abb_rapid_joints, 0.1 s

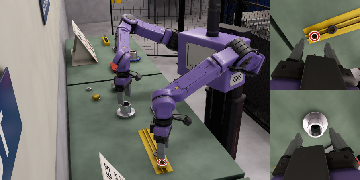R joints 121 37 56 101 87 86 -92, 503 -158 94, 0 0 -100, -86 -51 0, 80. L joints 123 19 25 66 -14 -77 -18, 625 265 82, 0 0 -100, -81 -58 0, 58. Torso joints 716. Base. Camera 1215 911 766, -53 -73 -44, -80 60 -4
T_ROB_R: MoveAbsJ [120.8,37.0,55.7,101.3,87.2,85.8,-92.3], vmax, fine, tool0;
T_ROB_R: g_MoveTo 79.8;
T_ROB_L: MoveAbsJ [122.9,19.3,25.2,66.5,-13.6,-76.7,-17.7], vmax, fine, tool0;
T_ROB_L: g_MoveTo 57.8;
Set_torso [716.4];
Set_base [0.0,0.0,0.0];

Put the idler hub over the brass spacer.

T_ROB_R: MoveAbsJ [119.2,37.1,55.2,101.6,86.4,83.9,-91.2], vmax, fine, tool0;
